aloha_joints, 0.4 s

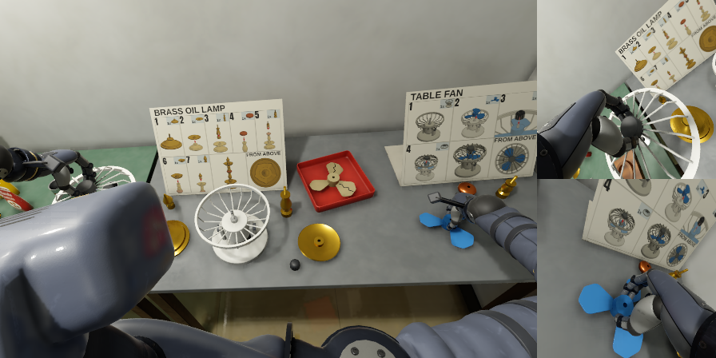R joints 77 74 -109 74 -112 27 -138, 545 -584 29, 0 0 -100, 93 -36 0, 32, tips 15 23 124, 23 69 125, 6 70 125, -9 40 62, -21 39 56. L joints 6 110 -4 126 83 -51 44, 450 370 288, 0 0 -100, -100 0 0, 32, tips 15 -21 124, 24 -68 125, 7 -68 125, -10 -43 56, -22 -42 51. Torso joints 674. Camera 28 -159 820, 64 12 -76, 8 -99 -8
[0.110, 1.923, -0.072, 2.201, 1.452, -0.884, 0.762, 0.33, 0.015, -0.021, 0.124, 0.024, -0.068, 0.125, 0.007, -0.068, 0.125, -0.010, -0.043, 0.056, -0.022, -0.042, 0.051, 1.339, 1.286, -1.895, 1.288, -1.963, 0.463, -2.407, 0.33, 0.015, 0.023, 0.124, 0.023, 0.069, 0.125, 0.006, 0.070, 0.125, -0.009, 0.040, 0.062, -0.021, 0.039, 0.056, 0.674]

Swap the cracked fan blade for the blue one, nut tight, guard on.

[0.113, 1.923, -0.074, 2.201, 1.452, -0.884, 0.762, 0.18, 0.019, -0.056, 0.113, 0.021, -0.048, 0.119, 0.006, -0.052, 0.119, -0.010, -0.042, 0.056, -0.022, -0.042, 0.051, 1.389, 1.322, -1.868, 1.332, -1.942, 0.531, -2.451, 0.18, 0.016, 0.039, 0.120, 0.022, 0.060, 0.123, 0.006, 0.061, 0.122, -0.009, 0.040, 0.058, -0.021, 0.039, 0.054, 0.674]
